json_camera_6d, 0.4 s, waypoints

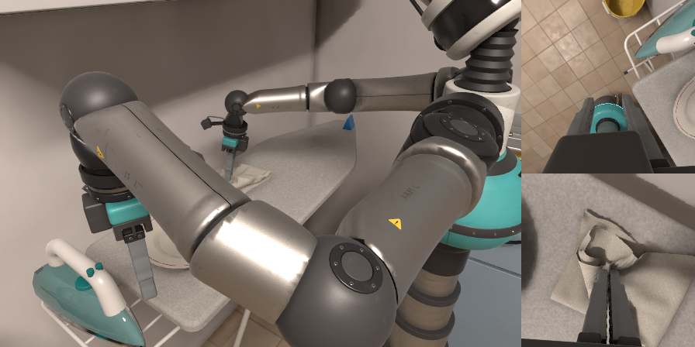R -95 6 1035, -15 84 52, 25 -48 84, 2. L -151 135 449, 2 87 50, -47 -43 77, 36. Camera 1435, -3 -87 -50
{"right": {"position": [-0.095, 0.006, 1.035], "rotation": [-0.956, -0.258, 0.136, 0.249, -0.478, 0.842], "gripper": 0.002}, "left": {"position": [-0.151, 0.135, 0.449], "rotation": [-0.884, 0.247, -0.398, -0.468, -0.432, 0.771], "gripper": 0.036}}

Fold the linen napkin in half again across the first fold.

{"right": {"position": [-0.096, 0.012, 1.050], "rotation": [-0.880, -0.372, 0.294, 0.445, -0.436, 0.782], "gripper": 0.002}, "left": {"position": [-0.151, 0.135, 0.449], "rotation": [-0.884, 0.247, -0.398, -0.468, -0.432, 0.771], "gripper": 0.036}}
